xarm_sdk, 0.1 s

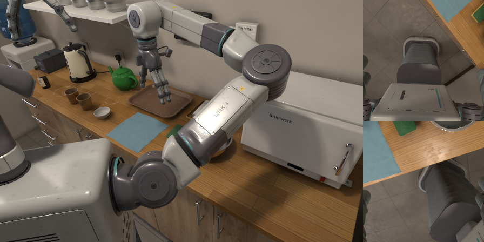R 424 -273 317, -7 4 -100, -87 -50 4, 126, tips 0 -75 146, 12 74 147, -12 74 147. L 415 -16 555, 0 0 -100, 0 -100 0, 126, tips 0 75 145, 12 -74 147, -12 -74 147. Camera -274 -305 727, 78 -6 -62, -14 -99 -8
right.set_servo_cartesian([423.8, -272.9, 317.4, 177.9, 4.1, -60.4])
right.set_gripper_position(850)
right.move_thumb(0.0, -74.9, 145.6)
right.move_index(11.5, 73.7, 146.7)
right.move_middle(-11.5, 73.7, 146.7)
left.set_servo_cartesian([414.7, -15.8, 554.8, -179.9, 0.1, 0.1])
left.set_gripper_position(850)
left.move_thumb(0.0, 75.1, 145.4)
left.move_index(11.5, -74.1, 146.5)
left.move_middle(-11.5, -74.1, 146.5)

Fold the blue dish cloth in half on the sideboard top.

right.set_servo_cartesian([426.6, -281.1, 317.8, 177.5, 1.7, -60.5])
right.move_middle(-11.5, 73.6, 146.8)
left.set_servo_cartesian([415.1, -15.9, 554.9, -180.0, 0.1, 0.0])
